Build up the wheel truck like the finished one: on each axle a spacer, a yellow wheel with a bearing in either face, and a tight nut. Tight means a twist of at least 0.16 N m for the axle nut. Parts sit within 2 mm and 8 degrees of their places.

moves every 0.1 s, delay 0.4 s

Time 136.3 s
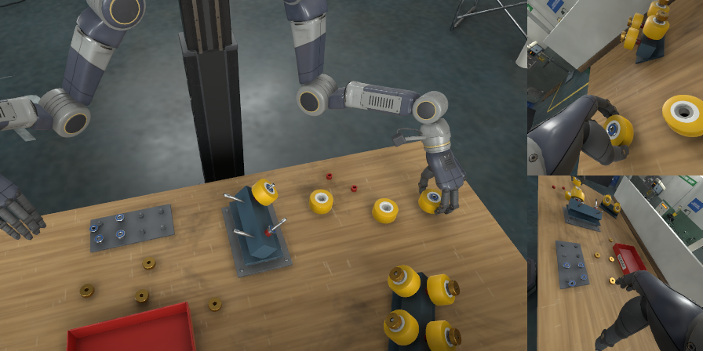C550 R370679376500600500586500449096t515488623i521606624m504606625r487607622l472604602e378666442 L604707406502600496459504591052t515487624i524421625m506420625r490459557l479460552e535679475

L475481493497502508500
L472481493497502509500
L469480492497502510500
L468481492497502510500
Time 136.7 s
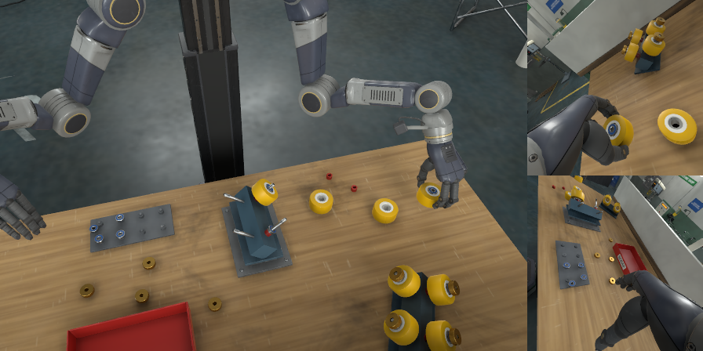C550 R370679376500600500586500449096t515488623i521606624m504606625r487607622l472604602e378666442 L598698404494600493460504592052t515487624i524421625m506420625r490458556l478459551e536679473

L467482491496503510500
L467485491496503510500
L467487490497502510500
L467488491497502510500
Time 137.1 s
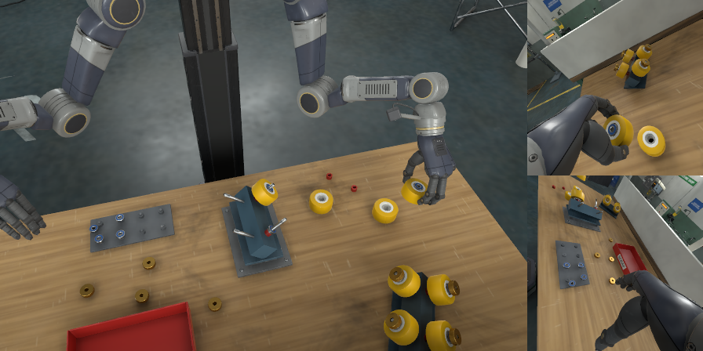C550 R370679376500600500586500449096t515488623i521606624m504606625r487607622l472604602e378666442 L585689400480597489462503593052t515487624i524421625m506420625r490458556l478459551e535678472

L467488491497502509500
L467489490497502509500
L467491489497502509500
L467493489496502509500
